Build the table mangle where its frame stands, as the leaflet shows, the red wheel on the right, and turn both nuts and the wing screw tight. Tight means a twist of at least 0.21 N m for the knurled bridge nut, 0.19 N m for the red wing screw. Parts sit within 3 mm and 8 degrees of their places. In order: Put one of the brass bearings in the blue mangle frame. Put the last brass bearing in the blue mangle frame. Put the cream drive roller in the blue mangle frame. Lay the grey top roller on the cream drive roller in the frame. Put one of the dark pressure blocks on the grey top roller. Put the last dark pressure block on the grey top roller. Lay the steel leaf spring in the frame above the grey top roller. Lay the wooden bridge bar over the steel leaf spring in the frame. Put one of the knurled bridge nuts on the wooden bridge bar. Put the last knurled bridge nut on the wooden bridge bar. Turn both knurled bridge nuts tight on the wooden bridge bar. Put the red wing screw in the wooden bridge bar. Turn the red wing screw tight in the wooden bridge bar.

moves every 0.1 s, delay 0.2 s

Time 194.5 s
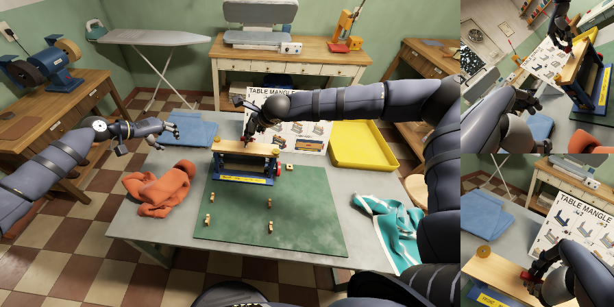C549 R514621376472596495514509599008t515533624i523555626m507556625r490542556l478542551e593548319 L441624373529593523426537444050t515485625i524421626m506421625r490460566l479461559e380588277

R500505500
R500505500
R500504499
R500503499
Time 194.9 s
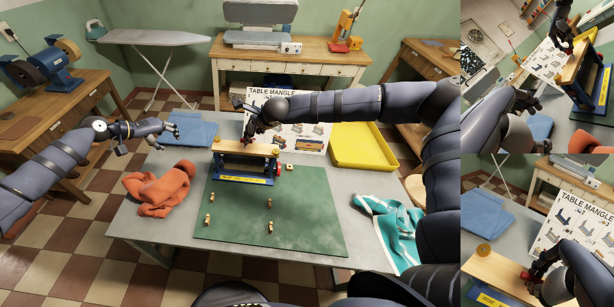C549 R514624376472596495513509599008t515533624i523555626m507556625r490542556l478542551e593549320 L441624373529593523426537444050t515485625i524421626m506421625r490460566l479461559e380588277

hold
hold
R501500500
hold
hold
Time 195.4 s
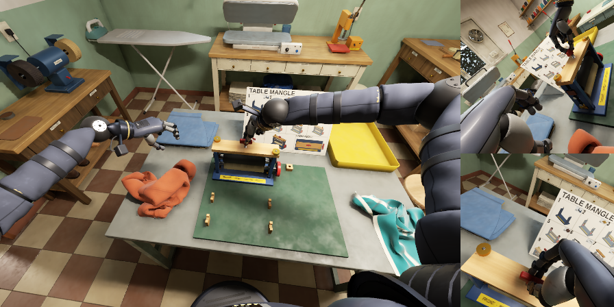C549 R514624376472596496513508599007t515533624i523555626m507556625r490542556l478542551e593549320 L441624373529593523426537444050t515485625i524421626m506421625r490460566l479461559e380588277

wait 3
Rt501509497i499495498m499495497
Rt499500500i500499500m500499500
Rt500498500i500502500m500502500
Rt500497500i500503500m500503500
Rt500497500i500504500m500504500
Rt500493500i500511500m500509500r500499502l500499501
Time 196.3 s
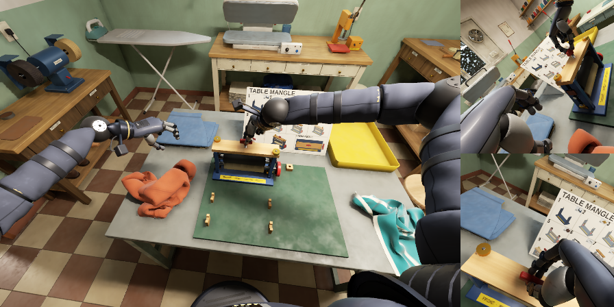C549 R514624376472596495514509599012t515531624i523557626m506558625r490542556l478542551e593549320 L441624373529593523426537444050t515485625i524421626m506421625r490460566l479461559e380588277

Rt500485500i500518499m500517500l501498505
Rt500479500i500523499m500523500r500499506l500499503
Rt500478500i500523500m500523500r500499504l501498506
Rt500487500
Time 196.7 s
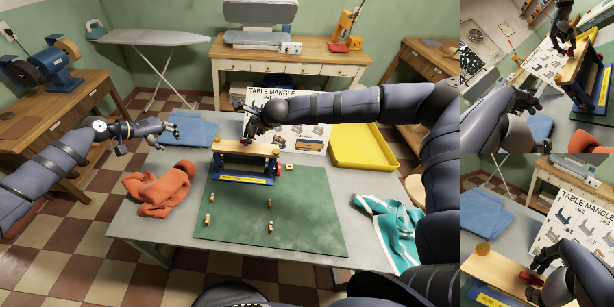C549 R514624376472596495514509599050t515514624i523578625m506578625r490541560l478540555e593549320 L441624373529593523426537444050t515485625i524421626m506421625r490460566l479461559e380588277

Rr500500502
Rr500500502l500500502
Rr500500502
Rr500500502
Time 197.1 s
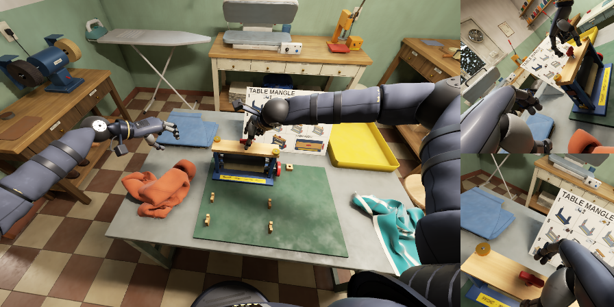C549 R514624376472596495514509599070t515504624i523589626m506589625r490540563l478539559e593549320 L441624373529593523426537444050t515485625i524421626m506421625r490460566l479461559e380588277

R499500500500500497500r500500502
R498500501501499492500r500500502
R497500502502499488500
R497500502503500487500
R497500502503500487500
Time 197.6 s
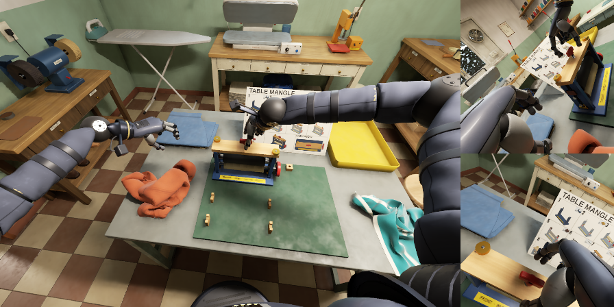C549 R514624377482598496513506599070t515504624i523589626m506589625r490540566l478539559e588548322 L441624373529593523426537444050t515485625i524421626m506421625r490460566l479461559e380588277

R497500502502500488500
R498500502502500491500
hold
R500500500
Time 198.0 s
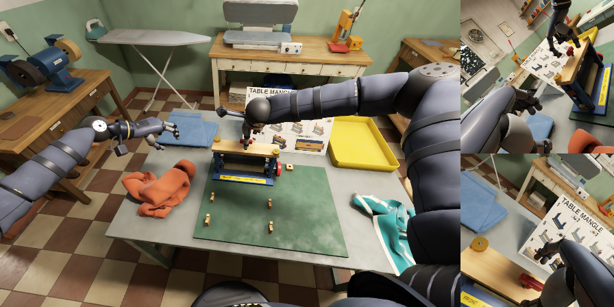C549 R513624378499600500514500599070t515504624i523589626m506589625r490540566l478539559e580545325 L441624373529593523426537444050t515485625i524421626m506421625r490460566l479461559e380588277

hold
hold
R495501506
R490501513
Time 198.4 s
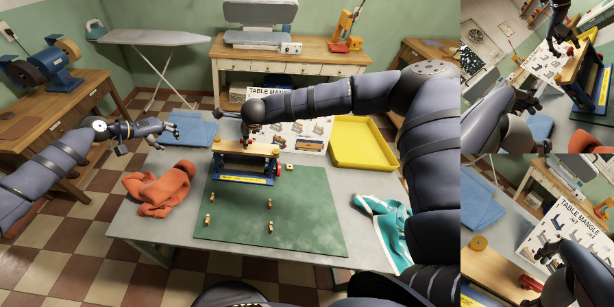C549 R513624378500600500514500599070t515504624i523589626m506589625r490540566l478539559e580545325 L441624373529593523426537444050t515485625i524421626m506421625r490460566l479461559e380588277

R489501515
R492501515500499500500
R496500518
R502499521500499500500
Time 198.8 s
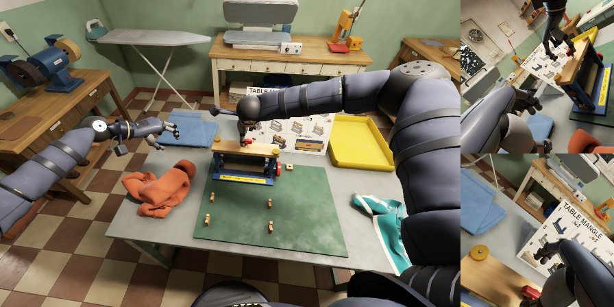C549 R510625383500600500514500599070t515504624i523589626m506589625r490540566l478539559e575547327 L441624373529593523426537444050t515485625i524421626m506421625r490460566l479461559e380588277

R509499520
R517500515t500505501
R522501506t499506501
R523501496t498506501
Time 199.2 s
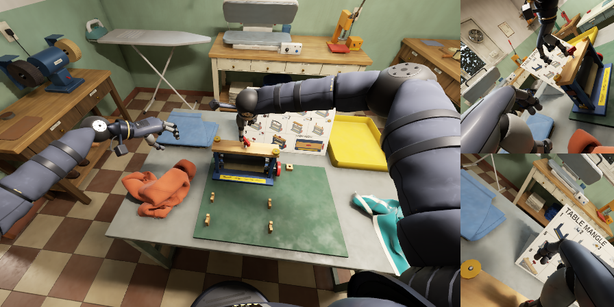C549 R513625392500600500512500599073t517501624i523589626m506589625r490540566l478539559e575548328 L441624373529593523426537444050t515485625i524421626m506421625r490460566l479461559e381588277

R519500486500499500500t496504500
R512500479
R501500477500499500500t495499499
R491501479t496496499
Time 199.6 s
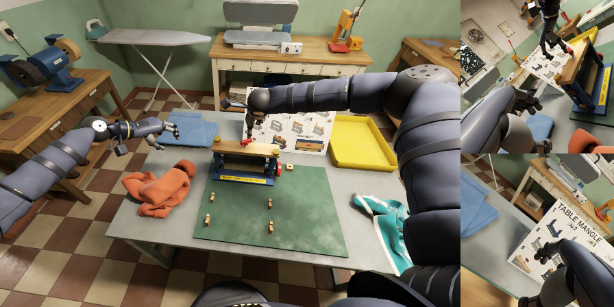C549 R519625388500600500512500599065t517509625i523589626m506589625r490540566l478539559e582547324 L441624373529593523426537444050t515485625i524421626m506421625r490460566l479461559e380588277

R482501486t498494499e489497504
R477501494500499500500t500493500
R477500504500499500500t503493500
R480499513t505494500
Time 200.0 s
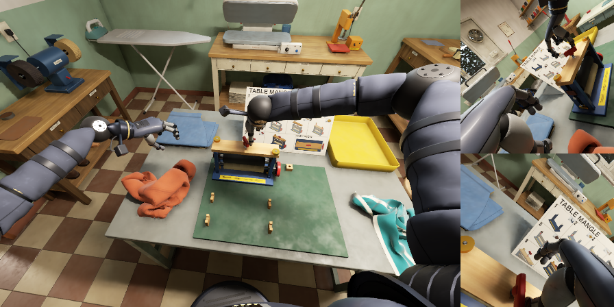C549 R515625382500600500511500599066t510508624i523589626m506589625r490540566l478539559e579546326 L441624373529593523426537444050t515485625i524421626m506421625r490460566l479461559e380588277

R489499520t507497500
R498499523500499500500t507501501
R509500521t506503501
R518500515t502505501
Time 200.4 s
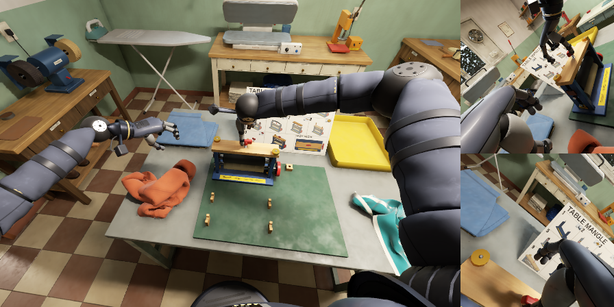C549 R509625389500600499509501600076t515499624i523589626m506589625r490540566l478539559e574548328 L441624373529593523426537444050t515485625i524421626m506421625r490460566l479461559e381588277

R523500505t500508501
R523500496t497508500
R519501487500499500500t494506500
R511501479t493502499
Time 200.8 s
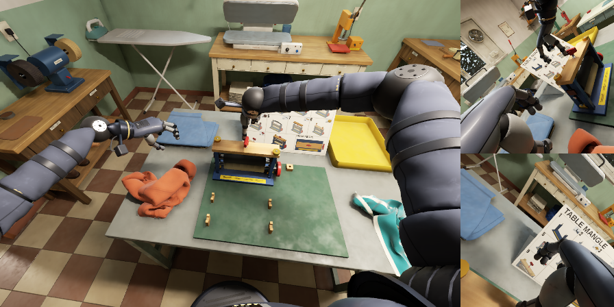C549 R516625392500600499509501600071t522503625i523589626m506589625r490540566l478539559e579548326 L441624373529593523426537444050t515485625i524421626m506421625r490460566l479461559e381588277

R501501477t493499499
R491501479t495496499
R481500486500499500500t497494500
R476500495t499493500
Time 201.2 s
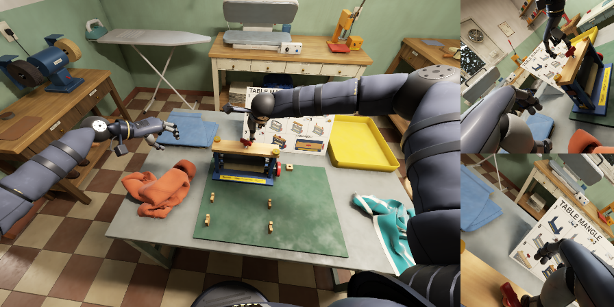C549 R518625384500600500509500600063t514511624i523589626m506589625r490540566l478539559e583547324 L441624373529593523426537444050t515485625i524421626m506421625r490460566l479461559e380588277

R477500505500499500500t502493500
R481500514t505494500
R490499521t507497501
R499499523t508500501e490500503
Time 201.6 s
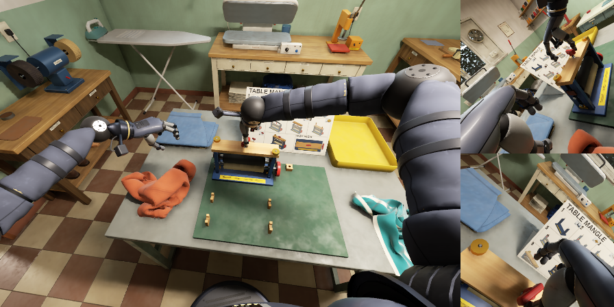C549 R510626383500600499507501600072t508502623i523589626m506589625r490540566l478539559e576548327 L441624373529593523426537444050t515485625i524421626m506421625r490460566l479461559e380588277

R510500521501499500500t505503501
R518500515t503507501
R523500505t500508501
R524500495500500500500t497509501
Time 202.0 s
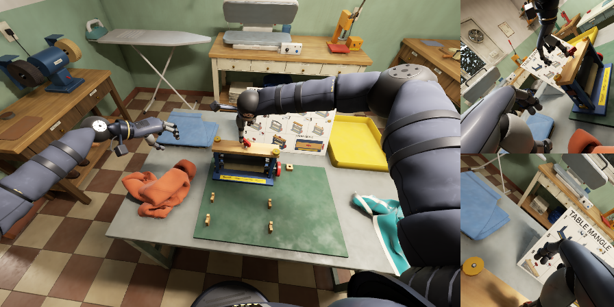C549 R512626392500600500506500600076t520498624i523589626m506589625r490540566l478539559e576548327 L441624373529593523426537444050t515485625i524421626m506421625r490460566l479461559e381588277

R518501486t494506500
R510501479500499500500t493502500
R499500477t493498499
R489500480t495495499
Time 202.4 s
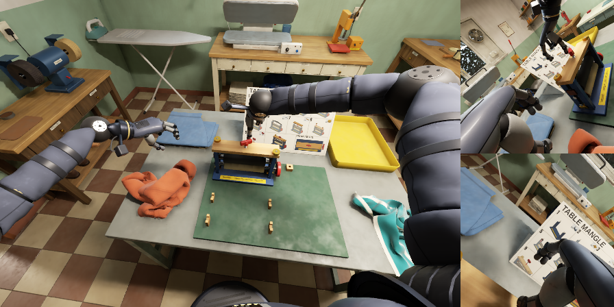C549 R519626388500600500506500600064t519510625i523589626m506589625r490540566l478539559e583547324 L441624373529593523426537444050t515485625i524421626m506421625r490460566l479461559e380588277

R481500487500499500500t497494499
R477500495t500493500
R478500506t503493500
R481500515500499500500t505495500
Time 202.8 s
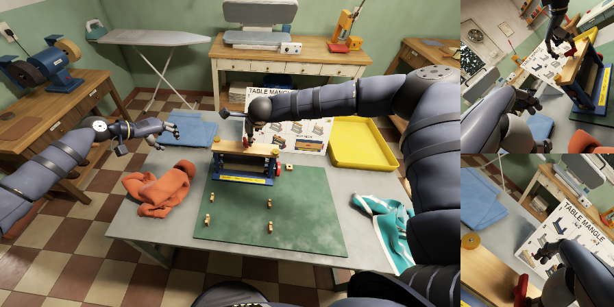C549 R514626382500600500505500600066t510508624i523589626m506589625r490540566l478539559e580547325 L441624373529593523426537444050t515485625i524421626m506421625r490460566l479461559e380588277

R490500521t507498500
R500499523t508502501
R511499520500500500500t506504501
R519500514t502506501
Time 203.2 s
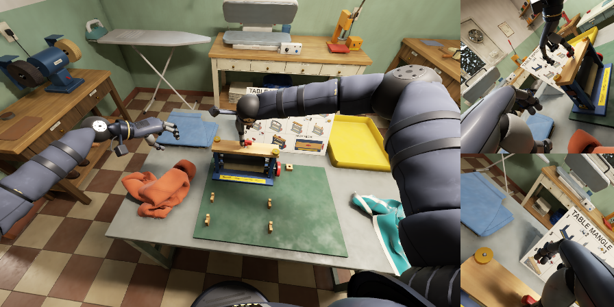C549 R508626388500600500503500600075t514499624i523589626m506589625r490540566l478539559e574549328 L441624373529593523426537444050t515485625i524421626m506421625r490460566l479461559e380588277

R523500504t499507501
R523500494t496507500
R517500485500499500500t494504500
R509501479t493501499e516495493
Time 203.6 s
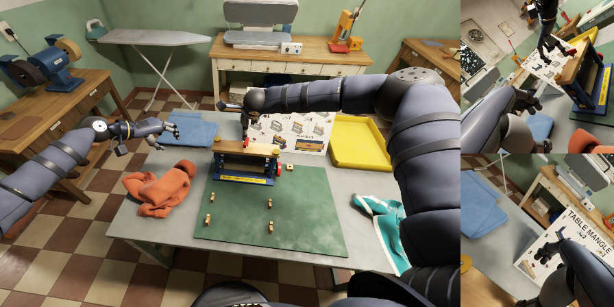C549 R516626391500600500504500600070t522505625i523589626m506589625r490540566l478539559e580549326 L441624373529593523426537444050t515485625i524421626m506421625r490460566l479461559e381588277

R499501478500499500500t493498499e506495497
R489501480500499500500t495495499
R480500488t498493500
R476500496500499500500t501493500
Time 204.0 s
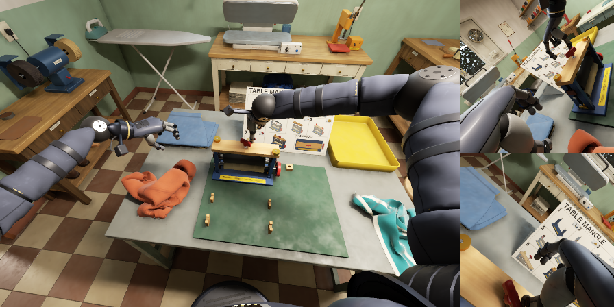C549 R517626383500600500503500600064t513511624i523589626m506589625r490540566l478539559e583547324 L441624373529593523426537444050t515485625i524421626m506421625r490460566l479461559e380588277

R478500507t503493500
R482500514t505496500
R489499511t507499501
R495498504t509503501
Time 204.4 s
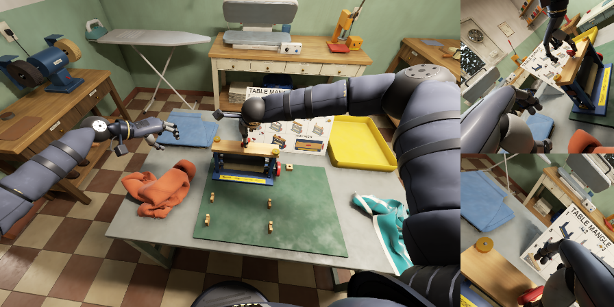C549 R509627384500600500501500600073t509501623i523589626m506589625r490540566l478539559e576548327 L441624373529593523426537444050t515485625i524421626m506421625r490460566l479461559e380588277

R499499495t511505501
R502499486t510507501
R510500479500500500500t507507501
R518500478t500503500
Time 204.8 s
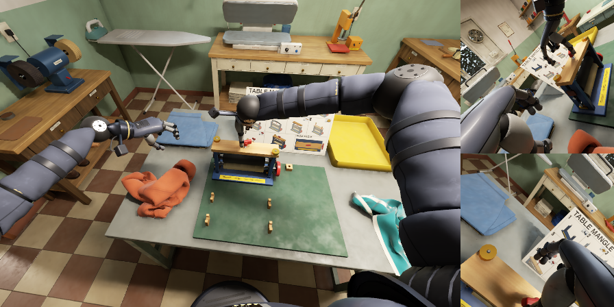C549 R508626382500600500501500600074t516501624i523589626m506589625r490540566l478539559e577547327 L441624373529593523426537444050t515485625i524421626m506421625r490460566l479461559e380588277

R514500486t497501500
Rt496500500
hold
R499501501
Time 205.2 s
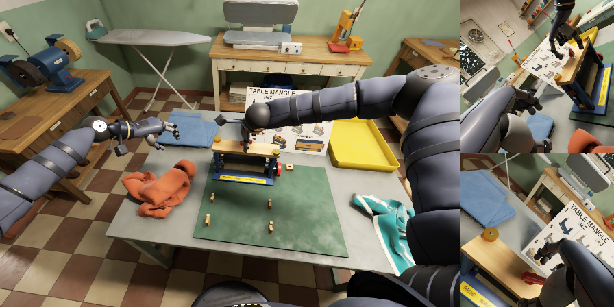C549 R513626376500600500501500600069t517505624i523589626m506589625r490540566l478539559e582547325 L441623373529593523426537444050t515485625i524421626m506421625r490460566l479461559e380588277

Rt499504500i500497500m500496500
R500500500t499511500i500490500m500489500
R500500501t499512500i500490500m500488500
Rt500511500i500489500m500488500
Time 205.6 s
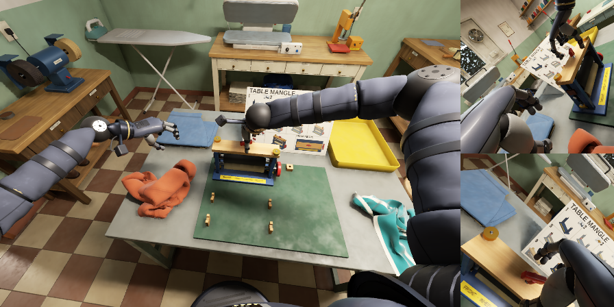C549 R513627375500600500501500600066t515506624i523588626m506587625r490540566l478539559e583547324 L441624373529593523426537444050t515485625i524421626m506421625r490460566l479461559e381588277

Rt500510500i500488500m500488500
Rt500509500i500488500m500488500
Rt500509500i500494500m500495500
Rt500503500i500494500m500496500
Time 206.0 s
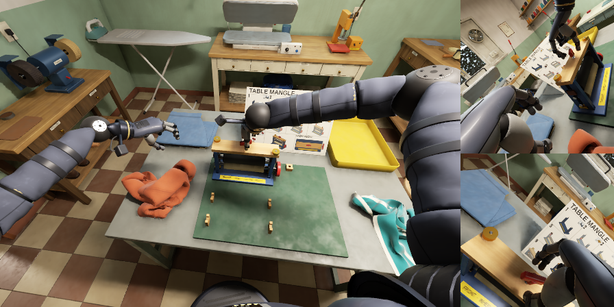C549 R513627376500600500501500600037t515520625i523573626m506571625r490540566l478539559e583547324 L441624373529593523426537444050t515485625i524421626m506421625r490460566l479461559e380588277

Rt500504500
Rt500503499i500496499m500497499
Rt501510497i500494498m500494498r500500498l501500498
Rt500505500i500494500m500495500r500500501l501500500
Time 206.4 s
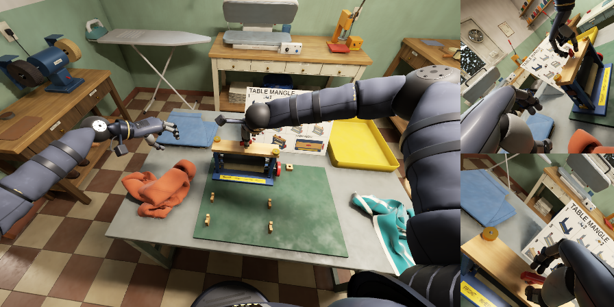C549 R513627376500600500501500600023t515527624i523565626m506566625r490540566l478539559e583547324 L441624373529593523426537444050t515485625i524421626m506421625r490460566l479461559e380588277

Rt500502501i500497501r500500501
Rt500495501i500497501m500497501r500500501
R500500500500501500500i500494500m500502500
R500501500500508500500
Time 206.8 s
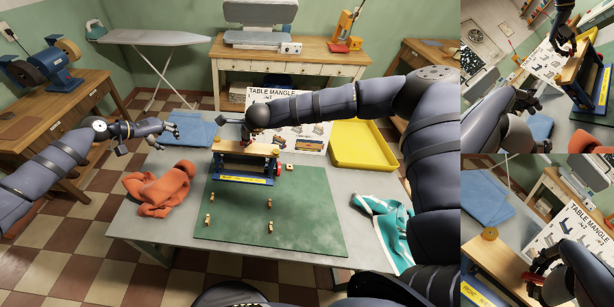C549 R513627376500600500501500600016t515530625i523560626m506561625r490540566l479539559e583547325 L441624373529593523426537444050t515485625i524421626m506421625r490460566l479461559e380588277

R500501499500515500500i500494500
R500500499500517500500t500509498i499496498m500495499r500500499
R500500499500518500500t501520495i498491496m499489497r500500497l500500498
R500500499500521500500t503529490i497487493m499485494
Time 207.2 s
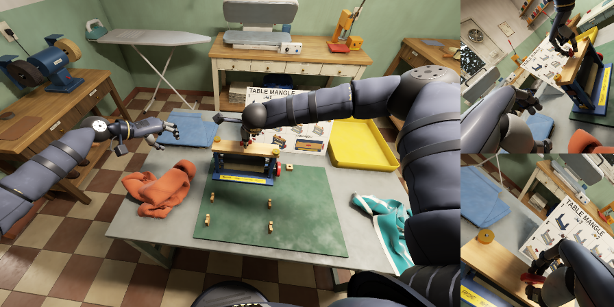C549 R513627376500600500519500598017t515528624i524556626m507563625r490540566l479539559e579548326 L441624373529593523426537444050t515485625i524421626m506421625r490460566l479461559e380588277

R501500499500524499500m499485493r500500497l501500497
R502500499500524499500t505525490m499483492r500500497e478501506
R502500499500523500500i498490496l501501498
R502500498500523500500t508525490r500500497l500500498
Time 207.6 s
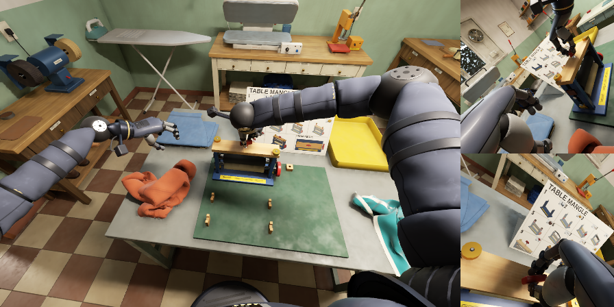C549 R513627376500600500546500589010t512533623i524553624m507563626r490540563l479539557e571549328 L441624373529593523426537444050t515485625i524421626m506421625r490460566l479461559e381588276

R502500498499521500500i498492497m498482492r500500497l500500498
R502500498499513500500
Rt511525490m497480491r500501497l500501498
hold
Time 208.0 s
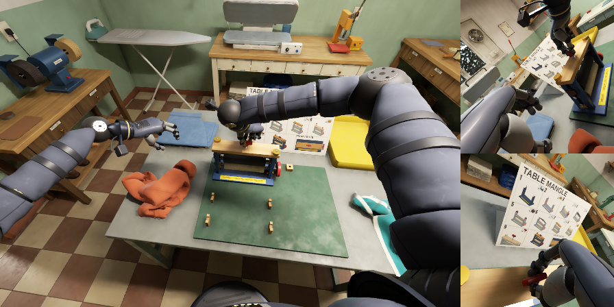C549 R513627376500600500571500571010t510533623i524552624m509564626r490540560l479539554e565551330 L441624373529593523426537444050t515485625i524421626m506421625r490460566l479461559e381588276

hold
R501499499500500500500t513525490r500501499l500501499
hold
Rt514526490m497480490r500501499l500501499
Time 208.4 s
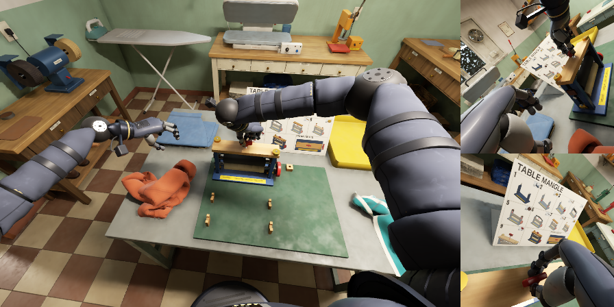C549 R512627376500600500572500570010t510533623i524552624m509564626r490541557l479541552e565551330 L441624373529593523426537444050t515485625i524421626m506421625r490460566l479461559e381588276

hold
R500499499500500500500
Rt515526489m495479490r499501499
hold
hold
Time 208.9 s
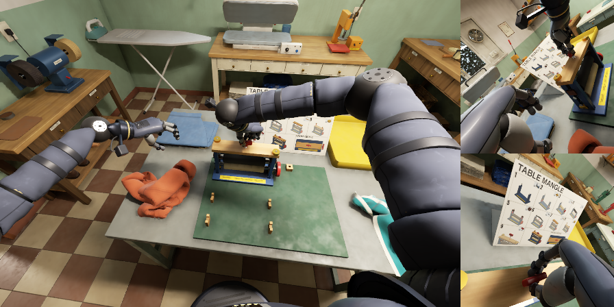C549 R512627376500600500571500571010t511533623i524552624m510563626r490542557l478542551e565551330 L441624373529593523426537444050t515485625i524421626m506421625r490460566l479461559e380588277

Rt515526489m499481491r500501500
hold
Rt514524490i498495498m500483492
Rt507511497i499498499m500492497
Rt500499500i500501500m499500500r500499500
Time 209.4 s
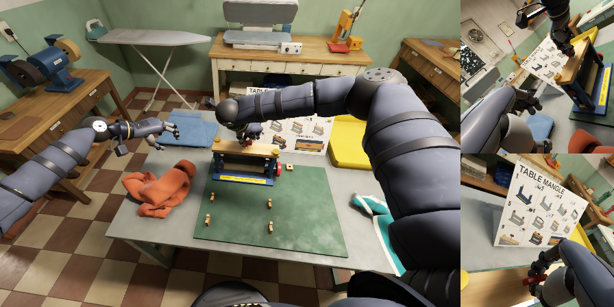C549 R512627376500600501570500571010t511533623i523551624m506564626r490543556l478542551e565550330 L441624373529593523426537444050t515485625i524421626m506421625r490460566l479461559e380588276

Rt500498500i500501500m499502500
R501500499t500497500i500502500m499503500
Rt501496500i500504500m500503500
Rt502490500i502516500m500508499r500499502l500499501
Rt503487500i502521500m501515498r500499504l500500503
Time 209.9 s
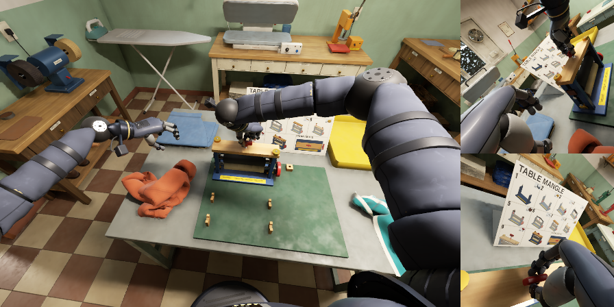C549 R512627376500600500571500571015t510530623i523554624m505567626r490542556l478542551e565551330 L441624373529593523426537444050t515485625i524421626m506421625r490460566l479461559e381588277

Rt503490501i500523500m501512499l500499504
Ri499511501m501504500r500499506
Rt502498501i499503501m501497500l501497504
Rr500500504l501499504
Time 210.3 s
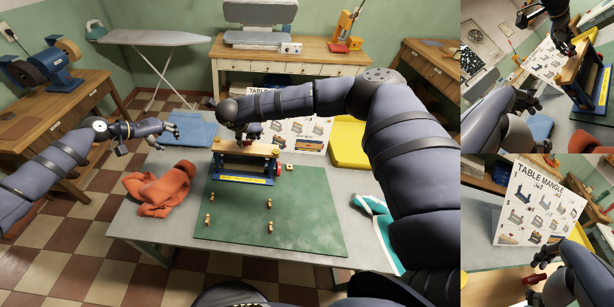C549 R512627376500600500571500570047t514518624i524578624m506580625r490541561l478541555e565551330 L441624373529593523426537444050t515485625i524421626m506421625r490460566l479461559e380588277

Rr500500502l501499503
Rm500499500r500500502
Rl500500501
Rt500502500i500498500m500499500
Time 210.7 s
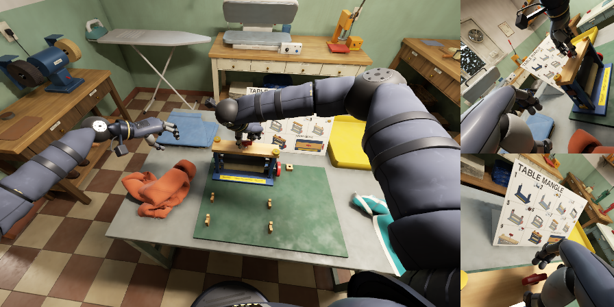C549 R512627376500600500571500570045t515517625i524576625m507576625r490540566l479539559e565551330 L441624373529593523426537444050t515485625i524421626m506421625r490460566l479461559e380588277

R502500499500489500500t500504500m500499500
R504500497499473500500t500501500i500499500
R504500497499463500500t500508500i500495500m500491500
R502500498500460500500t500505500m500495500
R501500499501471500500i500495500m500495500
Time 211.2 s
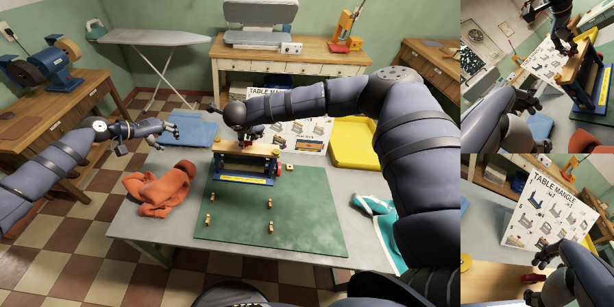C549 R513627375500600499536501593035t515522625i524573625m507572625r490540566l479539559e573549328 L441624373529593523426537444050t515485625i524421626m506421625r490460566l479461559e380588277

R500500500500488500500t500504500i500495500m500495500
Rt500504500i500495500
Rt500505500i500495500m500495500
Rt500505500i500495500m500495500
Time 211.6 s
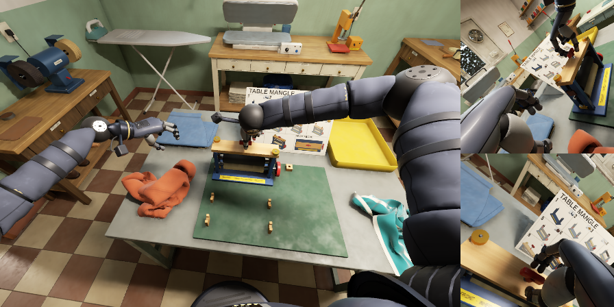C549 R513627375501600499518500598026t515526625i524567625m507566625r490540566l479539559e579548326 L441624373529593523426537444050t515485625i524421626m506421625r490460566l479461559e380588277

Rt500505500i500495500m500495500
Rt500505500i500495500m500495500
Rt500505500i500495500m500495500
Rt500505500i500499500m500499500
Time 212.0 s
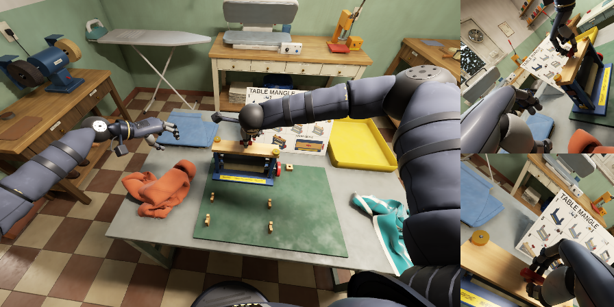C549 R513627375501600499519500598014t515532625i524561626m507561625r490540566l479539559e579548326 L441624373529593523426537444050t515485625i524421626m506421625r490460566l479461559e380588277

Rt501510497i499495498m499496498
R500500499t503523491i498489496m499490495r500500497l500500498
Rt505534483i497483493m499483491l501500497
R500500500500508500500t505534483i497482493m499483491r500500497
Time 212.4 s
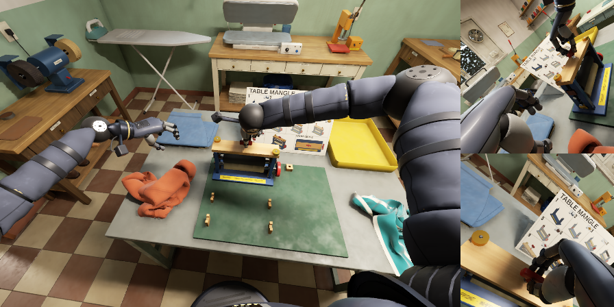C549 R513627375501600499519501598010t515535624i524560625m506560625r490540564l478539558e579548326 L441624373529593523426537444050t515485625i524421626m506421625r490460566l479461559e380588277

R500499500500519500500t505534483i496481493m499482491r500500497l501501497
R500499500500525500500r500500497
R500500500500526500500t507534483i495484493m498481490l500500498
R500500499500524500500t509534483m495481490r500500497l500500498
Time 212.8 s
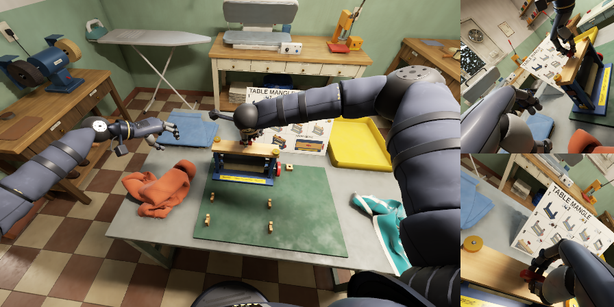C549 R514627375500600499545501589008t511535624i524557625m511560625r490540561l479540555e575549327 L441624373529593523426537444050t515485625i524421626m506421625r490460566l479461559e381588277

R501499499500522500500t512535482m494480490l500500498
R501499498500515500500
Rt516535483m494478489r500501498l500501498
R502499498
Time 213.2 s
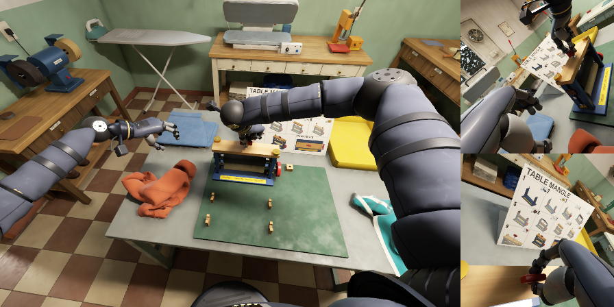C549 R513627375500600500567500574008t507536623i523556624m510562626r490540558l479540553e568551329 L441624373529593523426537444050t515485625i524421626m506421625r490460566l479461559e381588276

Rt518534482i498487494m495476487
Rt520535482m497478489r499501499l500501499
hold
Rt520535482m495476487r500501499
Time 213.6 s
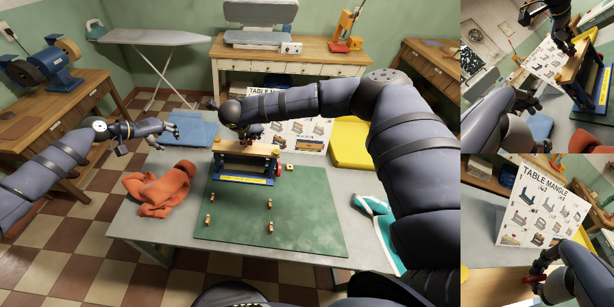C549 R513627375500600500567500575008t507536623i523556624m509562626r490541557l478541551e567551329 L441624373529593523426537444050t515485625i524421626m506421625r490460566l479461559e381588276

Rm493475486r500502499
Rt520535481
R502499498500507500500
R502499498500515500500t522535481i498487495m495476487
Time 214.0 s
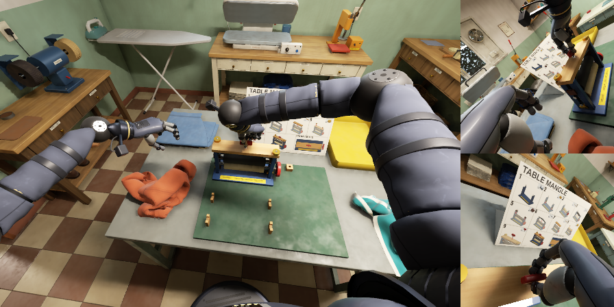C549 R513627375500600500567500575009t508535623i523556624m509562626r490543556l478542551e567551329 L441624373529593523426537444050t515485625i524421626m506421625r490460566l479461559e381588276

R502499498499518499500
R502499497499517500500
R502499497500512500500i497490496
R502499497499506500500m494474486
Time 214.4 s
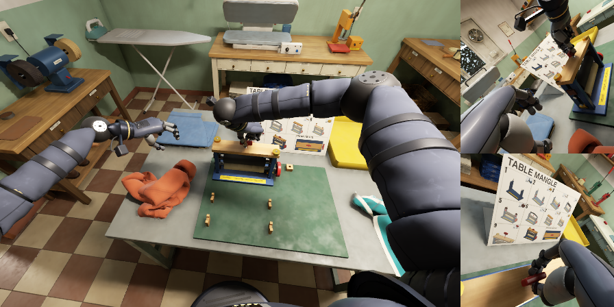C549 R513627376500600500581500558008t506536623i524554624m511563626r490543556l478542551e563552330 L441624373529593523426537444050t515485625i524421626m506421625r490460566l479461559e381588276

R502499497499503500500
hold
R503499495i499491496m496475487
hold
